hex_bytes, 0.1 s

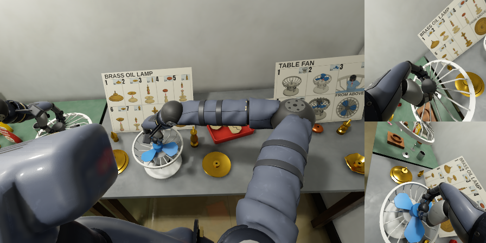R -157 636 459, 0 100 0, -80 0 60, 19, tips 15 28 124, 24 61 125, 7 64 126, -10 43 56, -22 42 51. L -493 533 464, 1 100 0, -8 0 -100, 32, tips 15 -21 124, 25 -68 125, 7 -68 125, -10 -43 56, -22 -42 51. Camera 820, -6 76 65, 100 8 0

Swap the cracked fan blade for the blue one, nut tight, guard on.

800801824800800800F4A800800800800800800800800800800800800800800800800800800800800800D1C800800800800800800800800800800800800800800800
